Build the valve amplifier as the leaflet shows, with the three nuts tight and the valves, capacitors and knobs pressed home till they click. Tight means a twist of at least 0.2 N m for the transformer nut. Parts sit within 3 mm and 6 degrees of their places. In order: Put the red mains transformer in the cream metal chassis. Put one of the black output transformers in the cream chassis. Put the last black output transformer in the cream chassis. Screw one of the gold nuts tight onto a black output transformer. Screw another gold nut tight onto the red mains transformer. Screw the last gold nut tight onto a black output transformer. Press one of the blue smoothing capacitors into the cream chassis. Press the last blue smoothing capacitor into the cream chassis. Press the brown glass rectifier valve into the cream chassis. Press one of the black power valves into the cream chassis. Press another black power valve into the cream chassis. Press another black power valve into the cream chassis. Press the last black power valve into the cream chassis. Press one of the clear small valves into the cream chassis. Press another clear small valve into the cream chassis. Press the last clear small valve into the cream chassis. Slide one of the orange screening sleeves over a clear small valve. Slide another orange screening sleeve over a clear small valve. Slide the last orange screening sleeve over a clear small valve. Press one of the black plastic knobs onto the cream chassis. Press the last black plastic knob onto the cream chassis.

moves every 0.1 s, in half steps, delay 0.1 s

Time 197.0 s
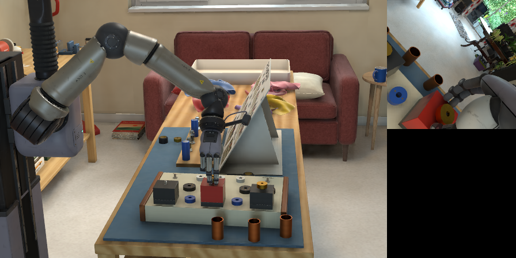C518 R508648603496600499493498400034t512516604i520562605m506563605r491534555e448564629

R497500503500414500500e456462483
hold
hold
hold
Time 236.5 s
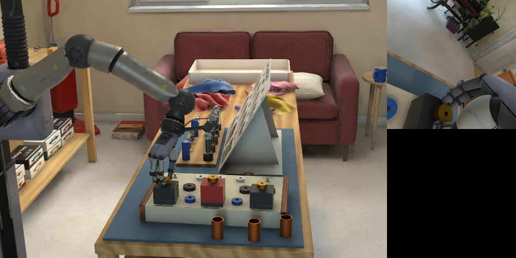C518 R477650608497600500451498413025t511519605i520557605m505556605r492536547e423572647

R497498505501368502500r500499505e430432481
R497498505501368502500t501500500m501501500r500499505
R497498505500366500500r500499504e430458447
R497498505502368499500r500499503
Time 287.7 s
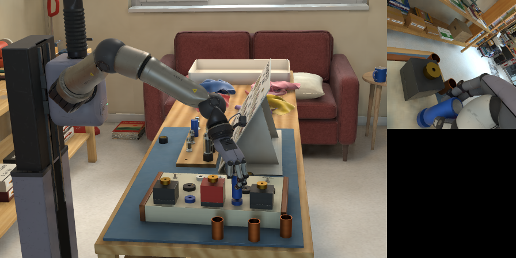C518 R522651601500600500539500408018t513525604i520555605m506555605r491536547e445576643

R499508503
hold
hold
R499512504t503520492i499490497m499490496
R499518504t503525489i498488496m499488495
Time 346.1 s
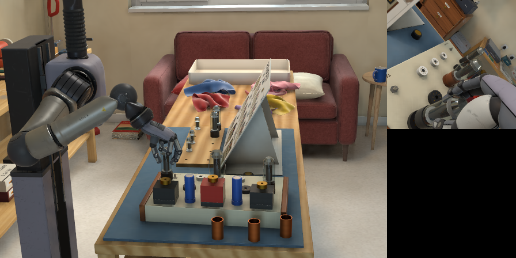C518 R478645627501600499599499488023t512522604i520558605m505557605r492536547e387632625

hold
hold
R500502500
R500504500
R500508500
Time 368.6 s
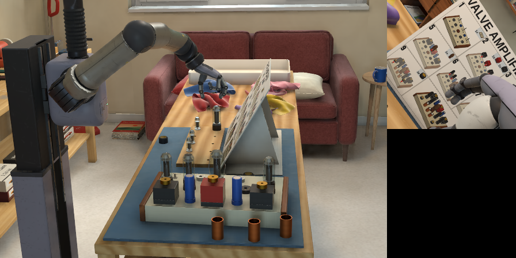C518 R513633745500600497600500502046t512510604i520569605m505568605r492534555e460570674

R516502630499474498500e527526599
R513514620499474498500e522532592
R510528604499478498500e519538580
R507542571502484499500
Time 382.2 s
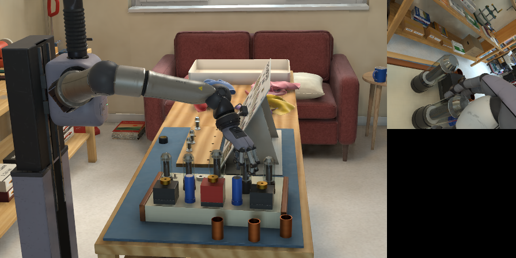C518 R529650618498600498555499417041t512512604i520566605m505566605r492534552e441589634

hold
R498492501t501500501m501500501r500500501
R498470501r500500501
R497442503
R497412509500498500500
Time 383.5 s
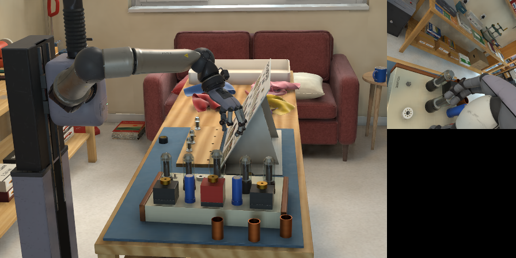C518 R521629641499600498568499426041t513512605i520566605m506566606r492534555e433579634

R454502625500478500500
R454502627501478502500
R452502628501478502500
R452502628501478502500e517474526
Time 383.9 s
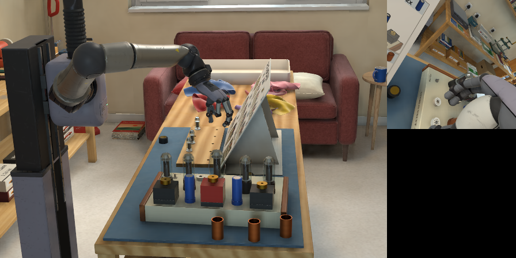C518 R513629662499600497577499436041t513512605i520566605m506566606r492534555e432576635

R453504624500478500500e522476528
R453506624501478502500e527474537
R454512625501476502500e532472546
R454520625501476502500e537472553
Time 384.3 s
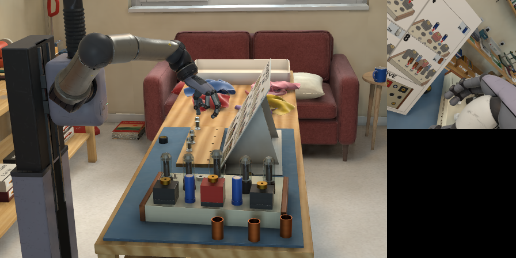C518 R505630684499600497585499447041t513512605i520566605m506566606r492534555e436571641

R455528623502478499500e543476557
R456544614502478499500
R460558606500478500500
R464570592501478502500
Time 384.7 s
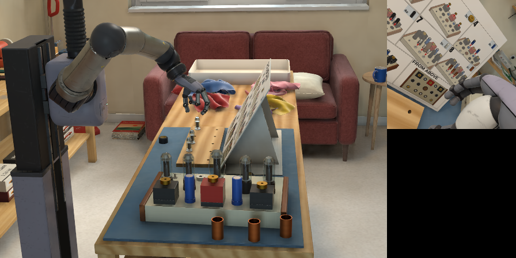C518 R497634705499600497591499459041t513512605i520566605m506566606r492534555e443567651

R469574578501480502500
R479574551e548520543
R487568525502492499500e541526526
R494546508
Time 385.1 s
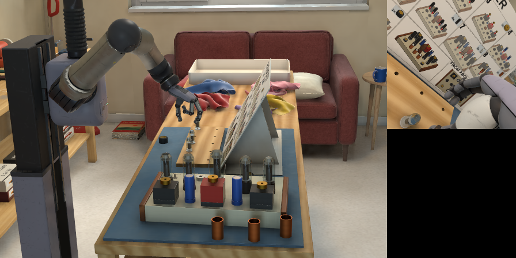C518 R492647719499600496595500470041t513512605i520566605m506566606r492534555e452567662

hold
hold
hold
hold
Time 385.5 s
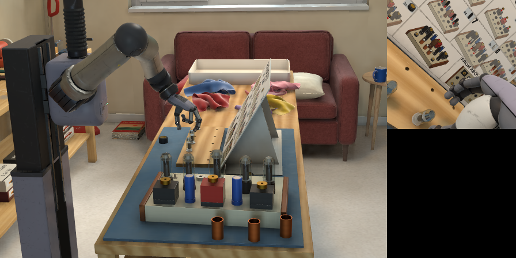C518 R491653720499600497596500471041t513512605i520566605m506566606r492534555e455570663

hold
hold
R500500500
R502500499
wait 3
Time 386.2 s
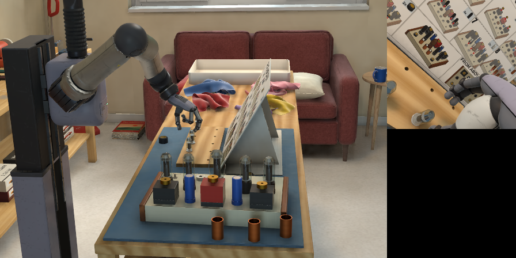C518 R492653719499600497596500471041t513512605i520566605m506566606r492534555e455570663

R499520503498498501500t500503500i500497501m500497500
R499540504t500509499i500496500m500495499r500500499
R499556504t500503500i500498500m500498500r499500500
R501556502r499500500
R500542500r500500501
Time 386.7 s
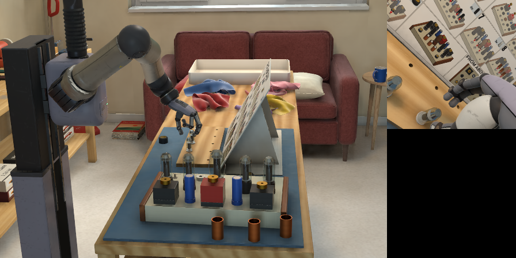C518 R492658720499600496596500472032t513518604i520563605m506562605r492534555e458572665

R498526501
hold
R498504501
hold
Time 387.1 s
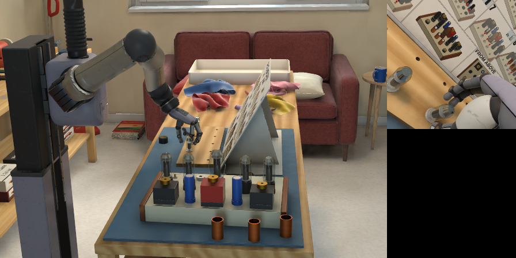C518 R492664720499600496596500472035t513516605i520563605m506563606r492534556e461575667

hold
hold
Rt500505500i500496500m500495500
Rt500512500i500488500m500487500
Rt500509500i500490500m500491500
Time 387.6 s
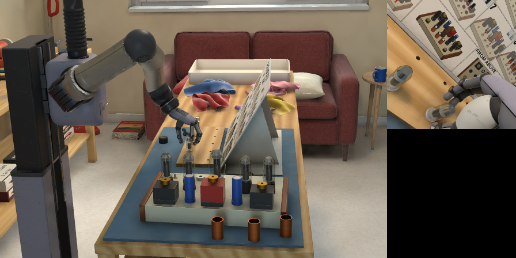C518 R492665719499600497596500472033t513517605i520562605m506562606r492534556e461575667

Rt500507498i499497499m499497498r500500499
Rt500503500i500497500m500497500
Rt500505499i500496499m500496499
Rt501511497i499492498m500492498r500500498
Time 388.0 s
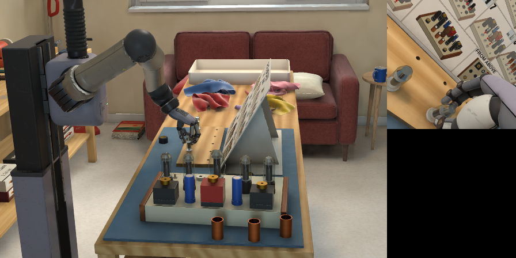C518 R492664719499600497596500472015t513526604i520554605m505554605r492534555e461575667

Rt502518493i498491497m499491496r500500497
R499498503
R499492503i499491497m499491496r500500498
R501482502i499490497r500500498
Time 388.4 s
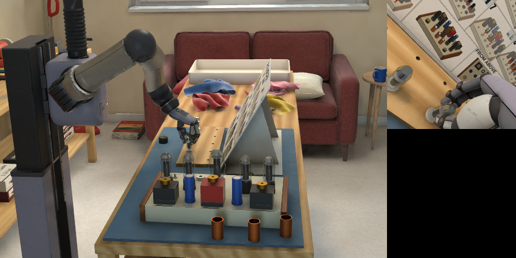C518 R492664719499600497596500472011t513528604i520552605m505551605r492534553e461575667

R501462502m500491496r500500498e483486487
R499450504
R499458504r500500498
hold
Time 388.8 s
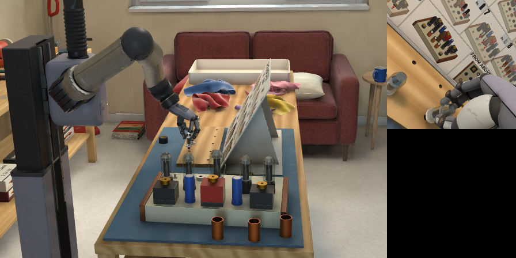C518 R492659720499600497596500472011t513528604i520551605m505551605r492534550e459573665

hold
Rr500501498
hold
R499494498
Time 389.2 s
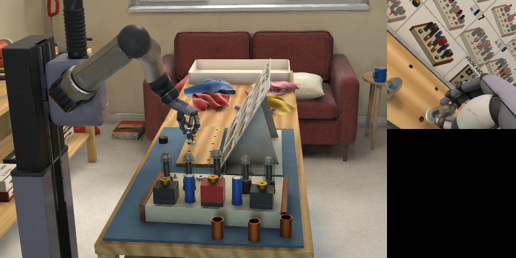C518 R492657720499600497596500472011t513528604i520551605m505551605r492534548e457571665

R505470484
R513442464t501516494r500501500
R525426437
R533426417e432498411
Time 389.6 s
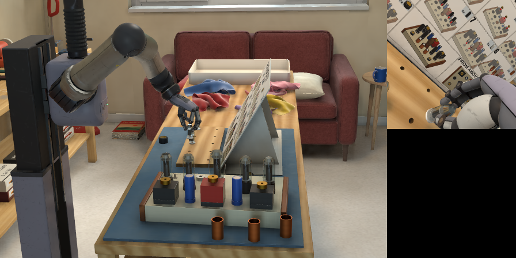C518 R493651716499600497596500472011t513528604i520551605m505551605r492535547e454570662

R542438399
R546452392
R546468385
R545480383499502498500
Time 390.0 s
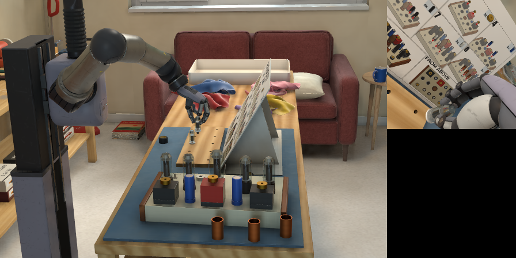C518 R501641699499600497596500472011t513528604i520551605m505551605r492536547e442570646

R547490383e451546436
R548496380
R551500382
R553500383
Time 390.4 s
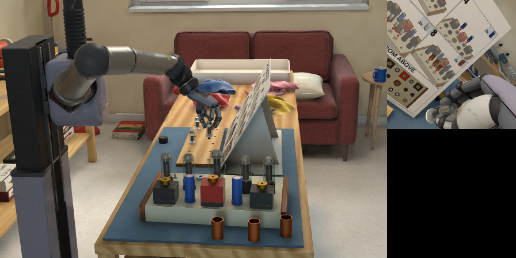C518 R509639678500600497596500471011t512528604i520551605m505551605r492536547e433577635

R554498385499500498500
R553496383
R552496379
R552498379e500528487
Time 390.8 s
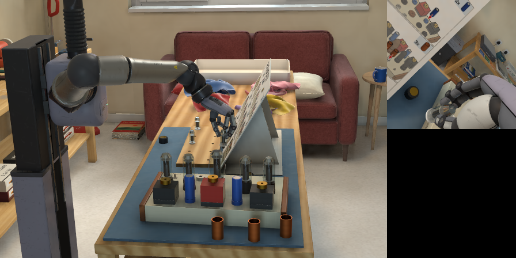C518 R518639657500600497596499471011t512528604i520551605m505551605r492536547e429583630

R547510389
R542526406499500498500
R526544439
R513552468
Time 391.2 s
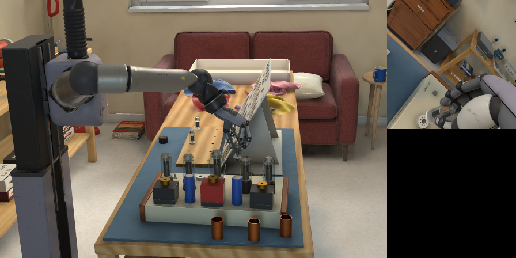C518 R527642638500600498596499471011t512528604i520551605m505551605r492536547e430587628

R501540491
Rt502515495m500490495r500501499
R499504503
hold
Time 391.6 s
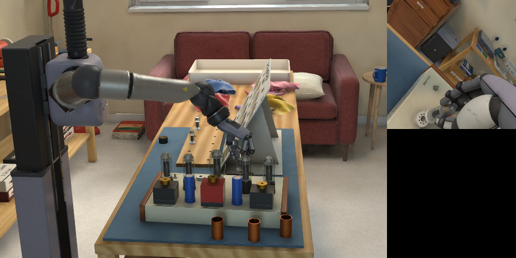C518 R528648636501600497596499471011t513527604i520551605m505551605r492536547e431590628

hold
R499498503
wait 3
R499504503t502515495i498492497m499491496
R498510501
R498514501
